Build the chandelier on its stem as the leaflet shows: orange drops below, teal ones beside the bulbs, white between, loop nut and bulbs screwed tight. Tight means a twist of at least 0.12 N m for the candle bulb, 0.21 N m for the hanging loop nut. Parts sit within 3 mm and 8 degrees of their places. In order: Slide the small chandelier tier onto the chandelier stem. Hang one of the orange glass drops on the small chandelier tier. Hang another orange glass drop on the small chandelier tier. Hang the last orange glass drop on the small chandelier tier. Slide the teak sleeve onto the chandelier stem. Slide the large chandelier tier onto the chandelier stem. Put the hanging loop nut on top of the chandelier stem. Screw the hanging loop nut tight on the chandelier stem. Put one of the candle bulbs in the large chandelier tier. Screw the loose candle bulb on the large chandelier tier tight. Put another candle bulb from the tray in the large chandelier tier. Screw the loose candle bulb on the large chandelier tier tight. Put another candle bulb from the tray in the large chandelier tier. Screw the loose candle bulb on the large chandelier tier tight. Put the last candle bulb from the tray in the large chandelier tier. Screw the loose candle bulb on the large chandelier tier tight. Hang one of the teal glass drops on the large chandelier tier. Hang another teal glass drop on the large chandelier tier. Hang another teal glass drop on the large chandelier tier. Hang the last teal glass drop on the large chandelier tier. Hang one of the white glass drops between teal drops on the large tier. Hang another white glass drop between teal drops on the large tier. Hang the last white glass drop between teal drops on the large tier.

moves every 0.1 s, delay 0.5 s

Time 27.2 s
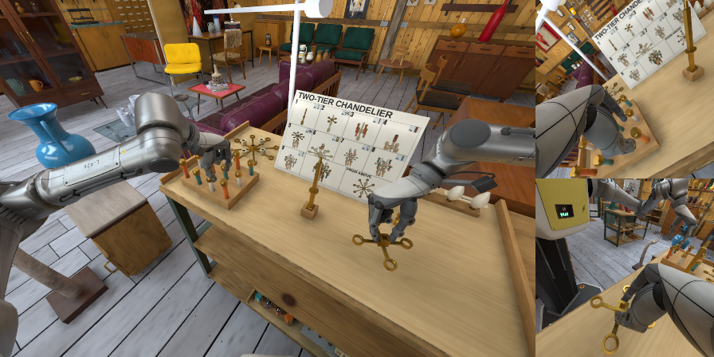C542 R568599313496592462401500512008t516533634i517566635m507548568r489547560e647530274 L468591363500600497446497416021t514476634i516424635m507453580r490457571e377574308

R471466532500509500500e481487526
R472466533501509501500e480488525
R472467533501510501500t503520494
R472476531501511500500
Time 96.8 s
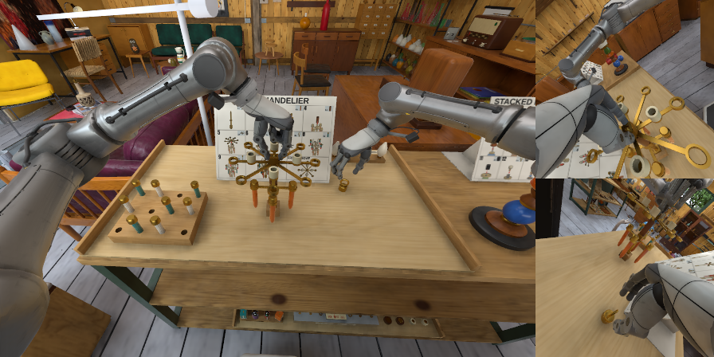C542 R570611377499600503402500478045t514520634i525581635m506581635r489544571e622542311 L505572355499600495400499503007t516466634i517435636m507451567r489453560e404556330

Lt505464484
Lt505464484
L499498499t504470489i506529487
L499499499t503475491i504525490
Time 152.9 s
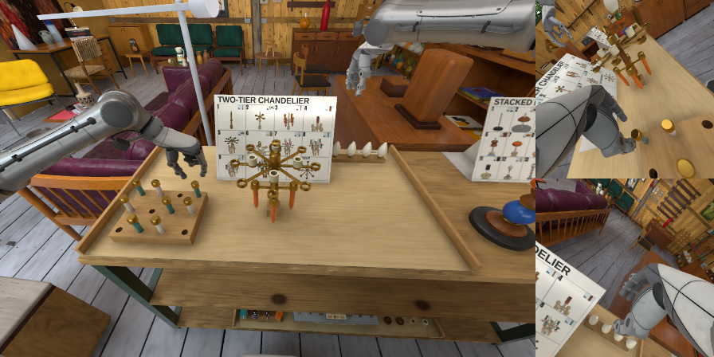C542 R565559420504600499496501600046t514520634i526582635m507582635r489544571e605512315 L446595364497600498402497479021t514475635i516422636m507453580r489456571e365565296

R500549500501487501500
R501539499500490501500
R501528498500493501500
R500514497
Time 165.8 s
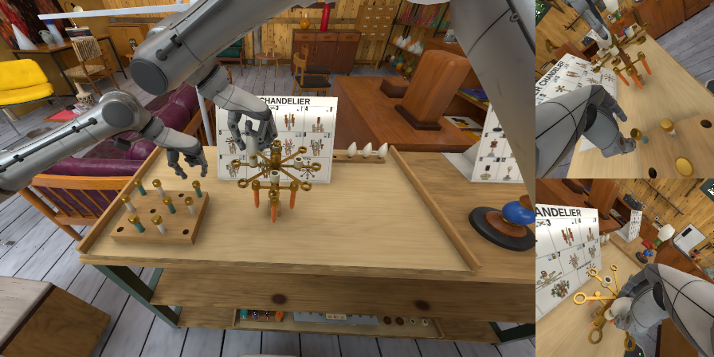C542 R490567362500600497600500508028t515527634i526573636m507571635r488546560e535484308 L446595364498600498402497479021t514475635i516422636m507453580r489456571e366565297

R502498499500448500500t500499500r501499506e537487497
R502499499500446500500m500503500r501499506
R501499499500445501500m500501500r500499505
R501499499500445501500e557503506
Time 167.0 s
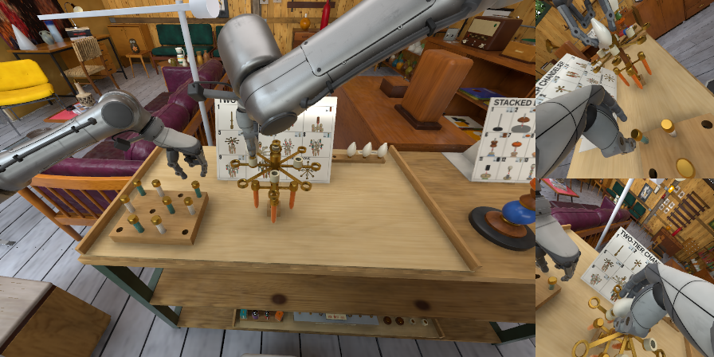C542 R486568354505600501476500597039t514523634i525578636m507578636r489543571e579484310 L446595364498600498402497479021t514475635i516422636m507453580r489456571e366565297

R500498501499457501500e517564531
R502499501499452501500
R502500500498447501500t500502501i500496500m500497500
R500499499498445500500t501505501i500493500m500494500
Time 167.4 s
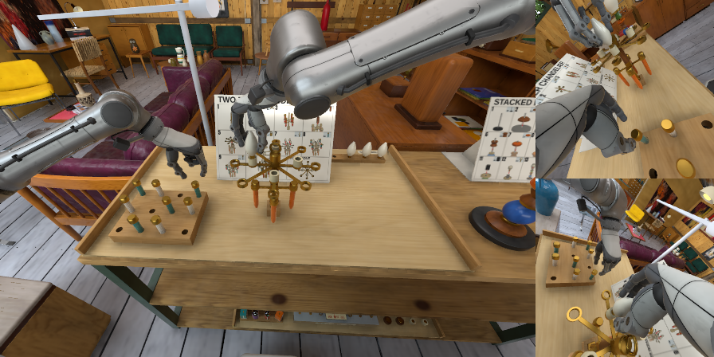C542 R489567352504600504417501556039t514523634i525578636m507578636r489543571e591491311 L446595364498600498402497479021t514475635i516422636m507453580r489456571e365564297

R499499498499452500500t501508500i500490500m500491500
R500499498499472500500t502510500i500498500m500489500
R501499498499490500500t500501499i500500499m500494499
Rt500503499i500494499m500499499
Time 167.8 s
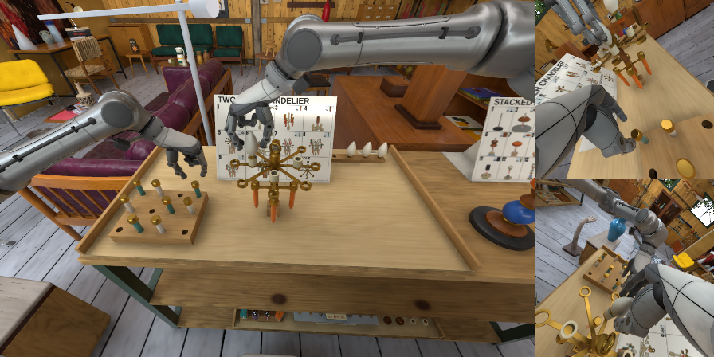C542 R493567353500600505401501490038t514524634i525577636m507578636r489543571e593516323 L446595364497600498402497479021t514475635i516422636m507453580r489456571e365564297

Rt501512497i499489498m500496498r500500498
Rt502519495i499488497m500494497r500500497
R501499499t502519495i499490497m500493497r500500497
Rt502518495r500500497
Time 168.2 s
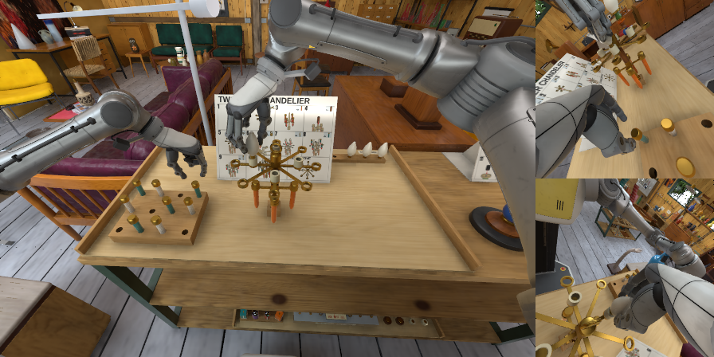C542 R495567354498600504415500447028t515528635i526574636m507569636r489543571e584524328 L446595364498600498402497479021t514475635i516422636m507453580r489456571e366564296

R502499499t502517496r500500497
Rt502517495i498489497r500500497
Rt502518495r500500497
Rt502519495i498488497r500501497
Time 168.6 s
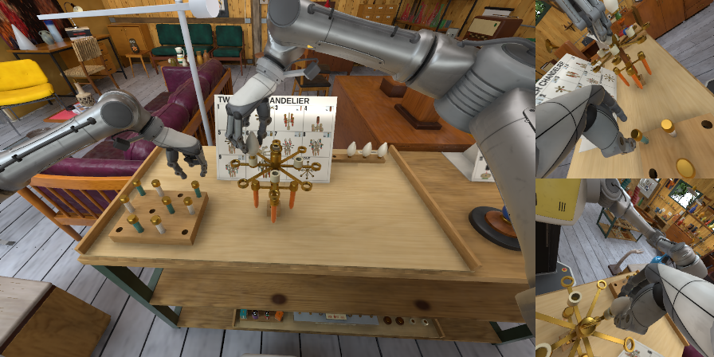C542 R495567354498600503415500447025t515528634i526572636m507568635r489543569e583525329 L446595364497600498402497479021t514475635i516422636m507453580r489456571e366564297

R501499499500501500500t502519495r500501497
R502499499500516500500t502519495m500493497e511492495
R502499499500536500500t502520494r500501498
R503499498501548500500t502521494i497486496m499492497e531469480
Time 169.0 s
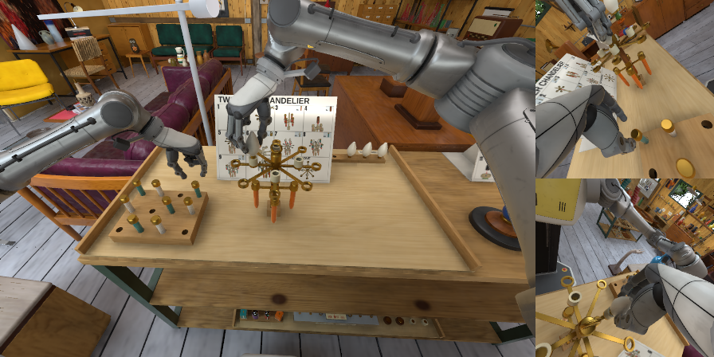C542 R495567354498600503415500447025t515529634i526572636m507568635r489543565e584525329 L446595364497600498402497479021t514475635i516422636m507453580r489456571e365564297

R504499498501551501500t502523493m499491497r500501499
R503500498501549501500t502523493r500502499e514455475
R502500497501546501500t502523493m500492497e500451475
R502500497501545501500t502523494i498485496
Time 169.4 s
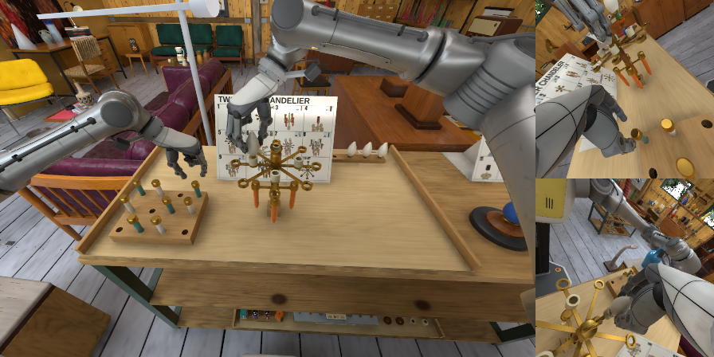C542 R494567353500600503405501470025t515529634i527572636m507568635r489544562e589520326 L446595364498600498402497479021t514475635i516422636m507453580r489456571e366564296

R502500497501546501500t502523494
R502500497501547501500t502523494
R502500497501549500500t502523493e471483500
R501500497501551500500t502523493
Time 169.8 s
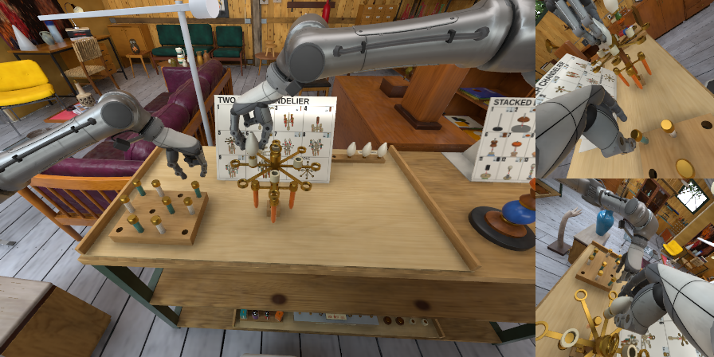C542 R491568353503600503409501541024t515529634i526572636m506567635r489547560e595501315 L446595364498600498402497479021t514475635i516422636m507453580r489456571e365565297

R500500497501551500500t502522493e451480500
R500500497501551499500t502522493
R500500497501552499500t502522493
R500500497501552499500t502522493e441490497
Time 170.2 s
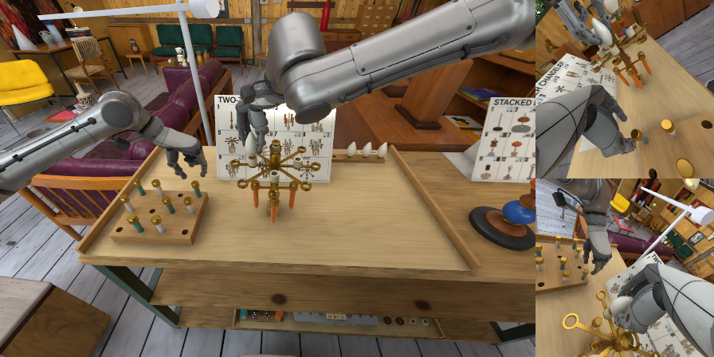C542 R488567353503600501448500585024t515529634i527572636m507567635r489547560e591494312 L446595364497600498402497479021t514475635i516422636m507453580r489456571e365564297

R500500497500551499500t502523493
R500500497500548498500t501515496i498490497m500495498e444496494
R500500497500536498500t500504500i500498500m500499500
R500500498501523499500t500499500i500501500m500501500
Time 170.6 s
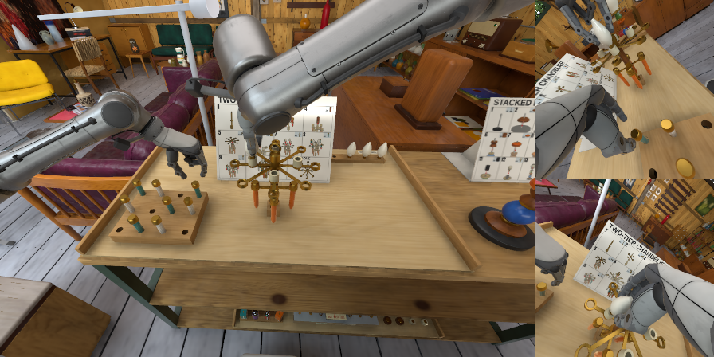C542 R487568356503600499521500598024t515529634i527572636m507567635r489547560e573485312 L446595364497600498402497479021t514475635i516422636m507453580r489456571e366564297

R501500498500511499500
R502500499500504499500i500501500m500501500
R501500499t500500499i500501500m500501500
R501499499500493500500t500497500i500504500m500504500
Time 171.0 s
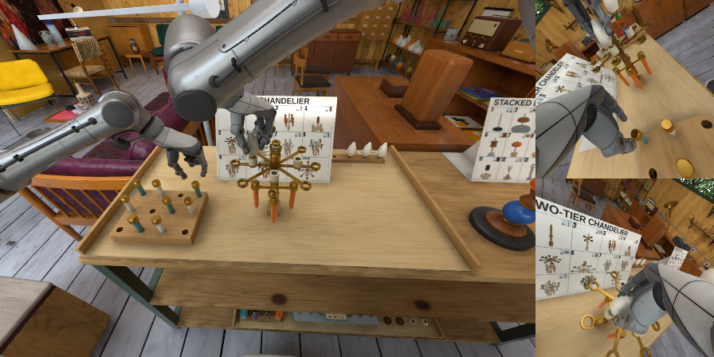C542 R488568360502600497580500560024t515529634i527572636m507567635r489547560e551482310 L446595364497600498402497479021t514475635i516422636m507453580r489456571e366565297

R501499499500473500500t499494500i499506499m500510500r500498504
R501499500500455500500t499495500i499504499m500510500r500497507e538497501
R501499499500448501500t500499500m500505500r500497507
R501499499500446501500i500499500r500499506
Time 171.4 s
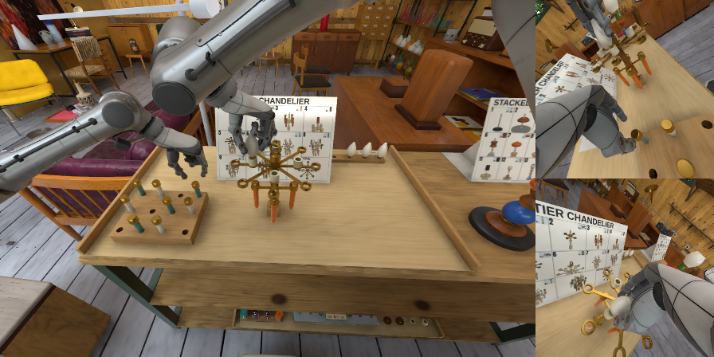C542 R488568360502600497588499548028t515527635i527574636m507569635r489547560e544482309 L446595364497600498402497479021t514475635i516422636m507453580r489456571e366565297

R501499499500446501500i500499500r500500504e558513506
R501500500500446501500r500500503
R500500499499446501500e554522505
R501500499499447501500
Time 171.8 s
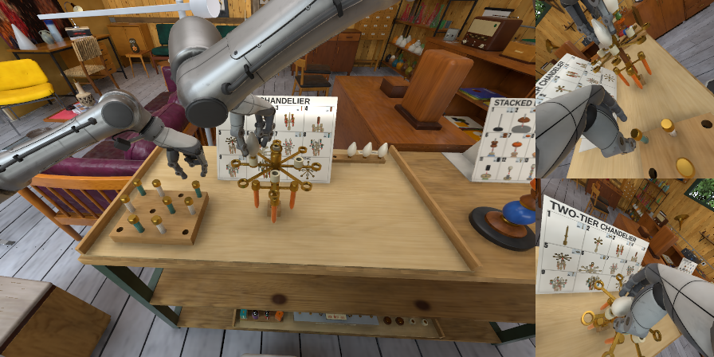C542 R487568358504600498558499582041t514522634i526579635m507579635r489544565e553481309 L446595364498600498402497479021t514475635i516422636m507453580r489456571e366564297

R501499500499449502500e537520501
R501498500499450502500
R500498500500453502500e518523508
R500498501500456502500e517546521
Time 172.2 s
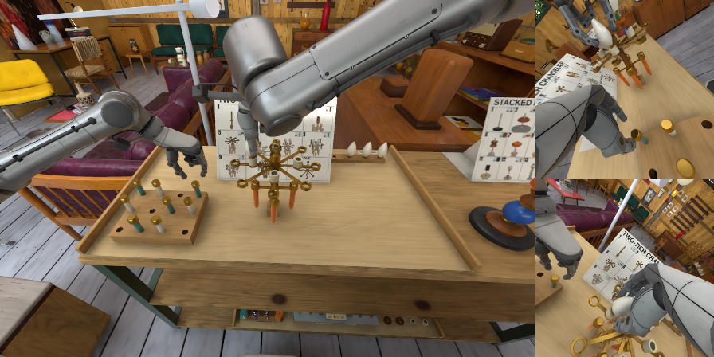C542 R487568354505600501472500596039t514523634i526578635m507579635r489543571e581488312 L446595364498600498402497479021t514475635i516422636m507453580r489456571e365565297

R500499501499455501500e511570532
R501500501499450501500
R501500500499447501500t501504500i500496500m500497500
R500498499499446500500t501507500i500493500m500493500
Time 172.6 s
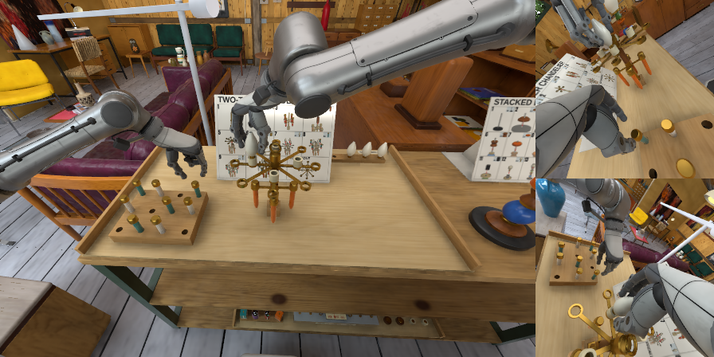C542 R490568352503600504415501552039t514523634i526578635m507579635r489543571e593495313 L446595364497600498402497479021t514475635i516422636m507453580r489456571e365564297

R499498498498457500500t502510500i500490500m500491500
R499499498498478500500t502510500i499500500m500490500
R501499498t500504499i499497499m500500499
Rt501512496i498493498m500499498r500500497
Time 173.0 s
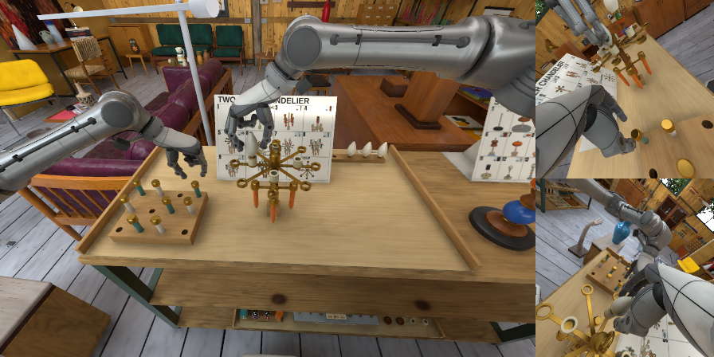C542 R493568353500600505401500484037t514524634i526577635m507578635r489543571e592520324 L446595364497600498402497479021t514475635i516422636m507453580r489456571e365564296

Rt501517494i499488497m500495497
Rt501513496i499490497m500496498r500500497
R500499499500504500500t501514496i499489497m500494498r500500497
R502499499500521500500t501514497r500500497
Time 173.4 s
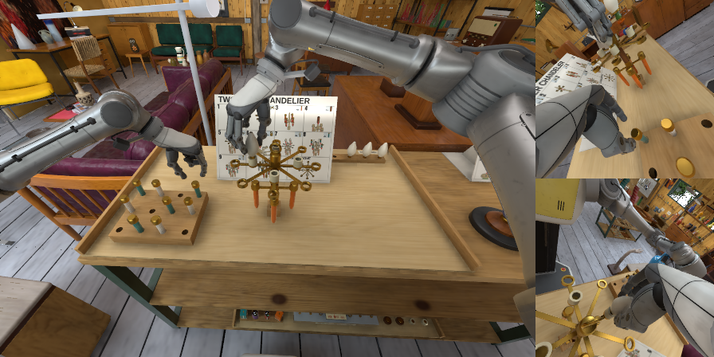C542 R495568354498600503415500447027t515529635i526575636m507571636r489543571e584527329 L446595364498600498402497479021t514475635i516422636m507453580r489456571e366564297

R503499499501540500500t501515496m500496499r500500497e531479485
R504499498501549500500t501516496i498489498m500496499r500501497
R503499497501551501500t501518495i498488497m500495499r500501497
R502500498501550501500t501520494i498487497m500494498r500501497
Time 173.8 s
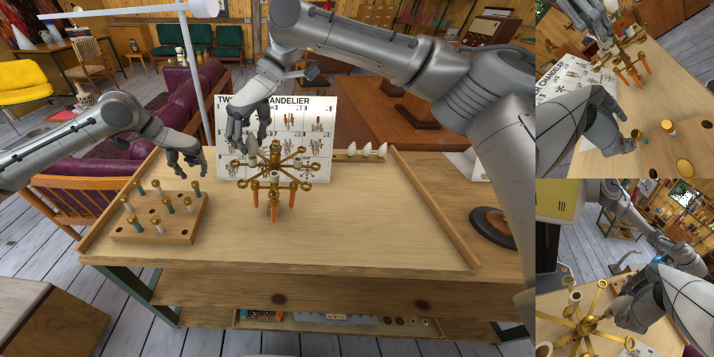C542 R495568354498600503414500449026t515530634i526573635m507570634r489543567e584526329 L446595364498600498402497479021t514475635i516422636m507453580r489456571e366564297

R502500498501548501500t501521494m500493498r500501498
R502500497501547501500t501521494
R502500497501548501500t501521494r500502499e487480495
R501500497501549501500t501521493i497486496
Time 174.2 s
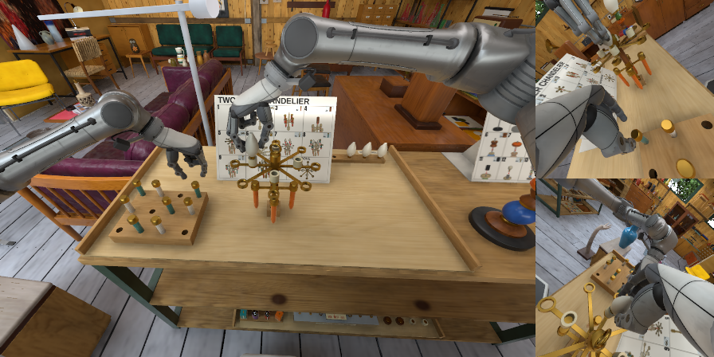C542 R492568353502600504401502513025t515530634i527573636m507570634r489544563e596514321 L446595364497600498402497479021t514475635i516422636m507453580r489456571e365565297

R501500497501550500500t501521494
R501500498501551500500t501521494e457481504
R500500498501552499500t501521494
R501500498501552499500t501521494
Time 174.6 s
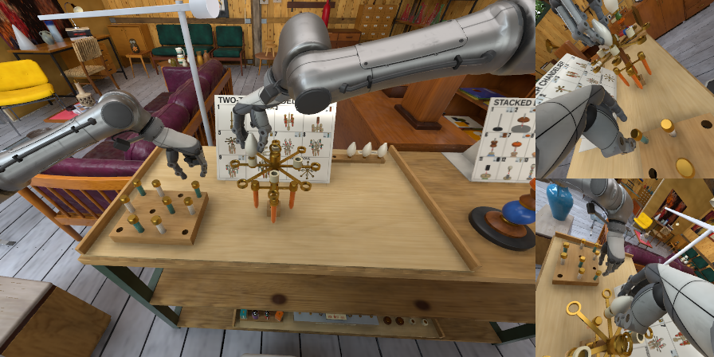C542 R489568353503600502427501568025t515530634i527573636m507569634r489545561e596505317 L446595364498600498402497479021t514475635i516422636m507453580r489456571e365565297

R501500497501551499500t501521494e444486499
R500500498500551499500t501521494
R500500498500551498500t501519494i498488496m500495498
R500500498500543498500t500509498i499494499m500498499
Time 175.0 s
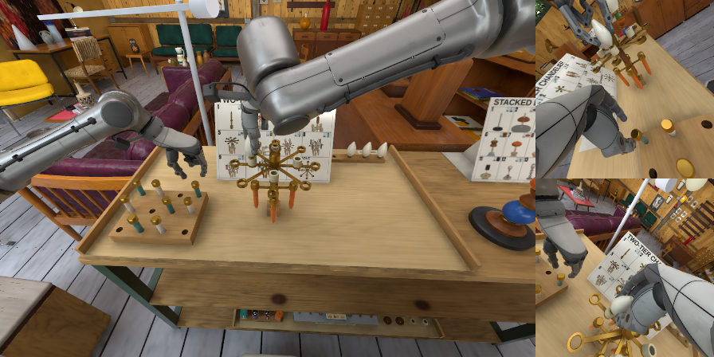C542 R487568355503600500492500600025t515530634i526573636m507569634r489547560e584497317 L446595364497600498402497479021t514475635i516422636m507453580r489456571e365565297

R500500497500530498500t500499500i500501500m500501500e466497496
R501500498500517499500
Ri500501500m500501500
Rt500499500i500501500m500501500
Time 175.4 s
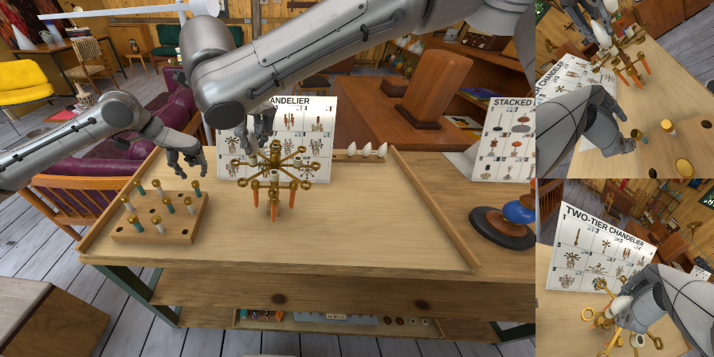C542 R487568359502600497563501578025t515530634i526573636m507569634r489547560e563490317 L446595364497600498402497479021t514475635i516422636m507453580r489456571e366564297

Rt500499500i500502500m500502500
R501499499500485500500t499495500i499505500m500507501r500499502e509498499
R501499499500464500500t499495500i499503500m500508501r500498505
R502499499501451500500r500497507
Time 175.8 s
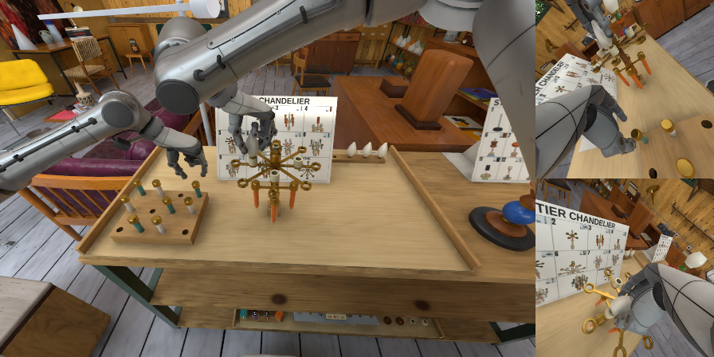C542 R488568360502600497588500548028t515528634i527575636m507570634r489547560e549489315 L446595364497600498402497479021t514475635i516422636m507453580r489456571e366565297

R502499499500447501500t500499500m500502500r500498507
R501499500500447501500r500499505e554511504
R500499500500447501500t500501500i500499500r500500503
R500499499500447501500r500500502
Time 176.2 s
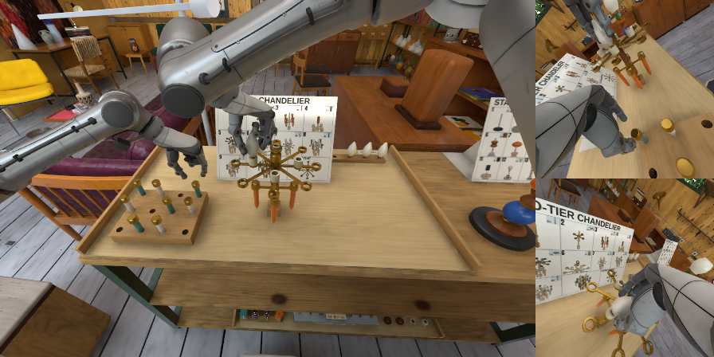C542 R487568359503600497573500568038t514524634i526579636m507577635r489546563e555488315 L446595364498600498402497479021t514475635i516422636m507453580r489456571e366564297

R501499499500447501500e550523500
R502499499500447501500
R501499499499447502500
R501498500499449502500
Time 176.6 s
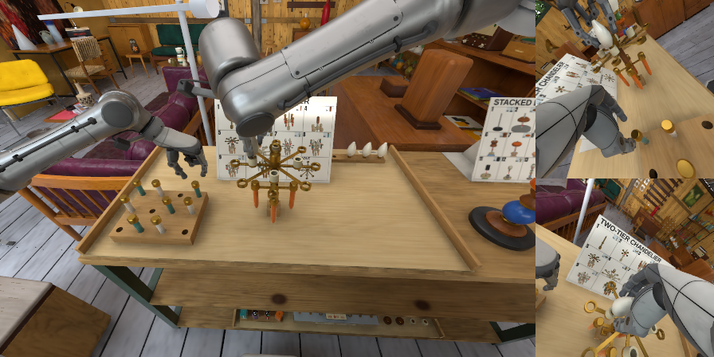C542 R486569356505600500504500600039t514523634i526579636m507579635r489543570e576492316 L446595364498600498402497479021t514475635i516422636m507453580r489456571e366565297

R501498501500452502500
R500498501500453501500e506544518
R500498501499450501500
R501500500498448501500t501503500i500495500m500497500
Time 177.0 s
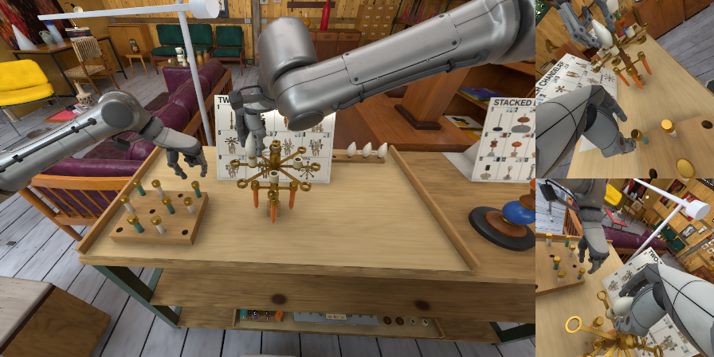C542 R488569352505600502440501580039t514523634i526578636m507579635r489543571e590498316 L446595364498600498402497479021t514475635i516422636m507453580r489456571e365565297

R500499499499447501500t501507500i500492499m500494500
R499499498499456501500t502510500i500489499m500491500
R500499498499477500500t502510500i500499500m500489500
Rt500506498i499496499m500499499
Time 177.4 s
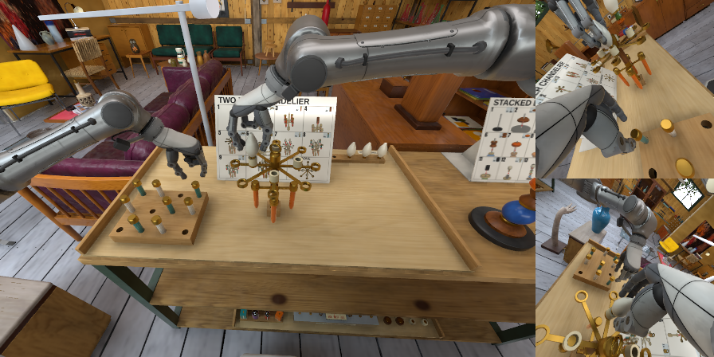C542 R492568352502600505402501520038t514523634i526578636m507579635r489543571e597510319 L446595364497600498402497479021t514475635i516422636m507453580r489456571e365564297

Rt501513495i498491497m500498497r500500497
Rt501517494i498488496m499496496
Rt501514496i499491497m500496498r500500497
R500498499500502500500t501517496i499489497m500495499r500500497
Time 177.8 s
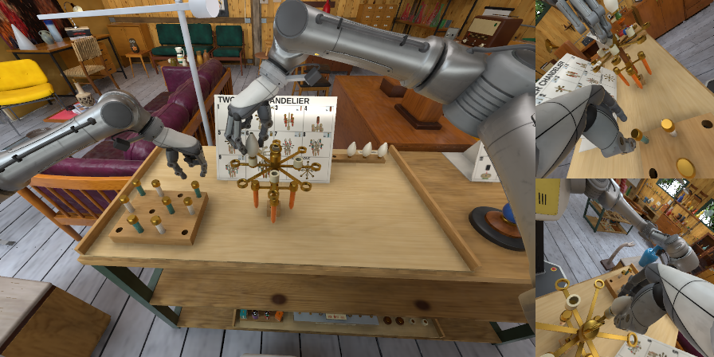C542 R494568354498600504411500455028t515528635i526573636m507571635r489543571e588526328 L446595364497600498402497479021t514475635i516422636m507453580r489456571e366564296

R501498499500518500500t502522494i498486497m500493498r500500497e513492494
R502498499500536500500t502522494r500500497
R503498498501546500500t502525492i497484496m499491497r500501497e528470481
R502498498501548501500t502528490i497482494m499490496r500501497
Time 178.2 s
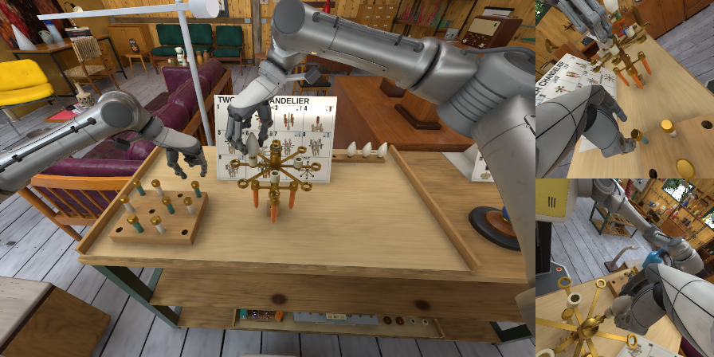C542 R495569354498600503411500454026t515529634i526573635m507570634r489544569e586527328 L446595364497600498402497479021t514475635i516422636m507453580r489456571e365564297

R501498498501548501500t502529489i497481494m500489496r500501497
R501498498501548501500t502529489
R500498497501548501500t502529489m500490496r500501498
R500498497501549501500t502529489
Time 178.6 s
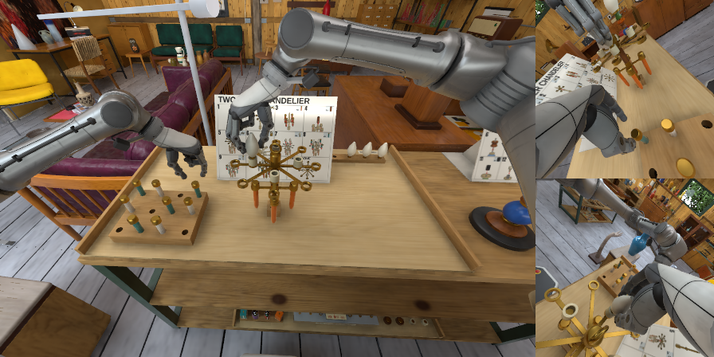C542 R493569353501600503400501496025t515530634i526573636m507570634r489544564e594519324 L446595364498600498402497479021t514475635i516422636m507453580r489456571e365564297

R500498498502549501500t502529489r500502499
R500498498502548500500t502529489e467482503
R499498498501548500500t502529489
R499498498501547500500t502529490
